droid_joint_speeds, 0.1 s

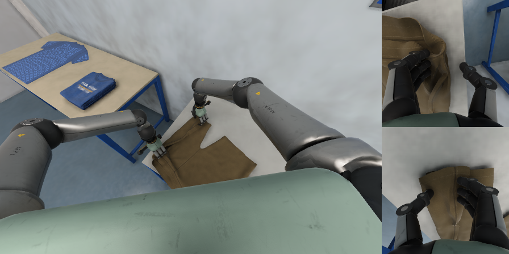R joints 76 5 -119 41 -59 12 -83, 636 -137 825, 0 -1 -100, -81 -59 1, 47, tips 0 -33 145, 23 31 147, 0 32 147, -23 32 147. L joints 67 33 -102 96 -66 -22 5, 446 153 823, 0 -1 -100, 82 57 0, 59, tips 0 39 145, 23 -38 147, 0 -38 147, -23 -38 147. Torso joints 859. Base. Head -8 58. Camera 124 -9 1570, 52 -7 -85, -14 -99 0

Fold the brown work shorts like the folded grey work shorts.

[-0.02, -0.02, -0.01, -0.05, 0.01, 0.01, -0.01, 0.62, 0.000, 0.000, 0.000, 0.000, 0.000, 0.000, 0.000, 0.000, 0.000, 0.000, 0.000, 0.000, -0.03, 0.00, -0.01, -0.03, 0.04, -0.01, -0.04, 0.53, 0.000, 0.000, 0.000, 0.000, 0.000, 0.000, 0.000, 0.000, 0.000, 0.000, 0.000, 0.000, 0.000, 0.000, 0.000, 0.00, 0.00, 0.00]
